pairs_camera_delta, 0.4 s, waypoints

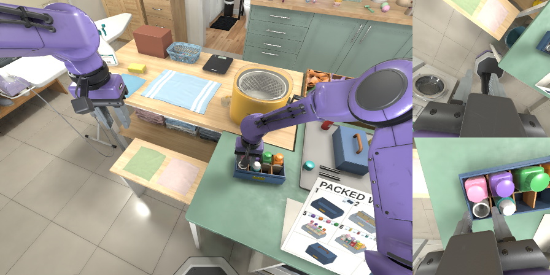R 152 94 744, 0 62 79, 99 13 -10, 41. L -226 -40 474, 1 62 79, 100 -1 0, 35. Base. Head 0 52. Camera 739, 0 -62 -79

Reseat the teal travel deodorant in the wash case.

R: position x=+18 y=-13 z=-23 rotation rx=-0.2 ry=+0.0 rz=+0.0 | base forward=+0 left=+0 turn_left=+0.0 | head pan=+0.1 tilt=+0.0
